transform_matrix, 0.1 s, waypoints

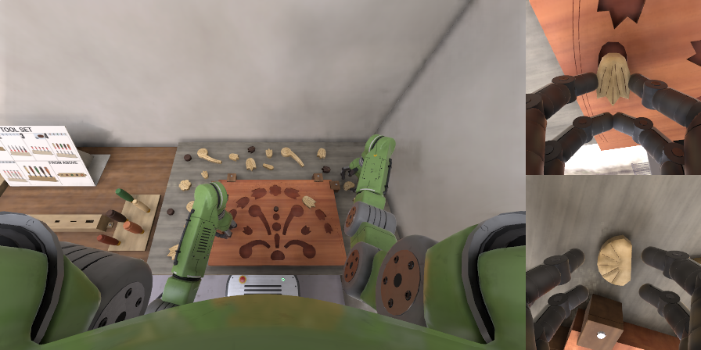R 517 -401 45, 0 0 -100, -92 -40 0, 46, tips 19 -31 146, 18 31 147, -18 31 147, -18 -31 147. L 288 156 73, -14 4 -99, -26 -97 0, 22, tips 18 18 146, 18 -19 146, -18 -6 141, -18 6 142. Base. Head 0 60. Camera 99 -1 841, 49 0 -87, 0 -100 0
right matrix: 0.400 -0.917 -0.003 0.517 -0.917 -0.400 0.002 -0.401 -0.003 0.002 -1.000 0.045; gripper: 0.046; thumb: 0.019 -0.031 0.146; index: 0.018 0.031 0.147; middle: -0.018 0.031 0.147; ring: -0.018 -0.031 0.147
left matrix: 0.956 -0.257 -0.140 0.288 -0.254 -0.966 0.037 0.156 -0.145 0.000 -0.989 0.073; gripper: 0.022; thumb: 0.018 0.018 0.146; index: 0.018 -0.019 0.146; middle: -0.018 -0.006 0.141; ring: -0.018 0.006 0.142
base: 0.000 0.000 0.000
head: -0.001 1.052

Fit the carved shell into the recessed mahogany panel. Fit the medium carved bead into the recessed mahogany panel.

right matrix: 0.398 -0.917 0.001 0.517 -0.917 -0.398 -0.001 -0.401 0.001 0.000 -1.000 0.042; gripper: 0.047; index: 0.018 0.032 0.147
left matrix: 0.958 -0.253 -0.132 0.289 -0.250 -0.967 0.041 0.157 -0.138 -0.006 -0.990 0.062; gripper: 0.008; thumb: 0.018 0.002 0.139; index: 0.018 0.004 0.136; middle: -0.018 0.003 0.137; ring: -0.018 -0.003 0.138
base: 0.001 0.000 0.000
head: -0.011 1.046
